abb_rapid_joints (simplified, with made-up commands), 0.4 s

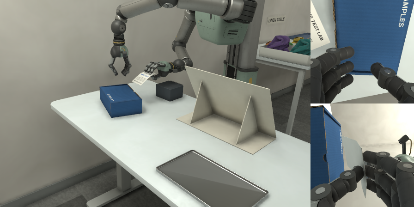R joints 6 38 -80 121 55 -6 12, 441 -19 917, 90 43 0, 0 0 100, 0, tips 0 -6 144, 23 10 146, 0 7 147, -23 9 145. L joints 102 -5 -119 63 -68 24 -17, 603 -30 927, 0 1 -100, 100 6 0, 24, tips 0 21 145, 23 -20 147, 0 -20 147, -23 -20 147. Torso joints 744. Base. Camera 867 1424 1361, -28 -88 -38, -95 30 2
T_ROB_R: MoveAbsJ [6.1,38.2,-80.1,120.7,55.0,-6.3,11.8], v10, fine, tool0;
T_ROB_R: g_MoveTo 0.0;
T_ROB_R: Set_thumb [0.0,-5.9,143.6];
T_ROB_R: Set_index [23.0,9.6,145.8];
T_ROB_R: Set_middle [0.0,7.3,147.0];
T_ROB_R: Set_ring [-23.0,8.6,145.4];
T_ROB_L: MoveAbsJ [102.3,-5.3,-119.4,62.7,-68.0,24.3,-17.3], v10, fine, tool0;
T_ROB_L: g_MoveTo 23.5;
T_ROB_L: Set_thumb [0.0,21.3,144.9];
T_ROB_L: Set_index [23.0,-20.2,146.8];
T_ROB_L: Set_middle [0.0,-19.9,146.8];
T_ROB_L: Set_ring [-23.0,-19.7,146.5];
Set_torso [744.4];
Set_base [0.0,0.0,0.0];

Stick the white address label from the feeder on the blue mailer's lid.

T_ROB_R: MoveAbsJ [5.8,38.3,-80.3,121.0,55.2,-5.9,11.4], v100, fine, tool0;
T_ROB_R: Set_thumb [0.0,-0.5,140.6];
T_ROB_R: Set_index [23.0,9.2,146.1];
T_ROB_R: Set_middle [0.0,-0.5,142.8];
T_ROB_R: Set_ring [-23.0,8.2,145.7];
T_ROB_L: MoveAbsJ [102.6,-4.8,-118.9,63.9,-68.1,23.8,-16.6], v100, fine, tool0;
T_ROB_L: g_MoveTo 23.2;
T_ROB_L: Set_thumb [0.0,21.5,144.8];
T_ROB_L: Set_index [23.0,-19.6,146.9];
T_ROB_L: Set_middle [0.0,-19.6,146.8];
T_ROB_L: Set_ring [-23.0,-20.4,147.1];
Set_base [32.2,11.1,0.0];
